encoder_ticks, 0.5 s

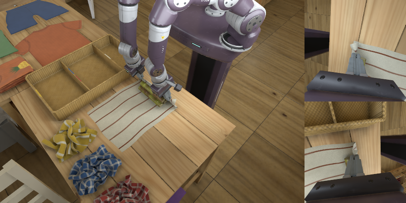R joints -15 33 48 90 0 27 -76, 313 -121 80, -29 -8 -95, -96 -1 29, 2. L joints -24 49 20 105 1 23 -67, 314 73 81, -27 12 -96, 96 0 -27, 2. Torso joints 807. Base. Camera 778 462 831, -42 -44 -79, -72 69 -1
1876,2426,2590,3068,2051,2356,1182,2,1770,2604,2272,3248,2056,2309,1282,2,807,0,0,2048

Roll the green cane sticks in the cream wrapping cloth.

1888,2534,2535,2964,2051,2473,1171,0,1788,2689,2234,3143,2055,2427,1257,5,808,0,0,2048
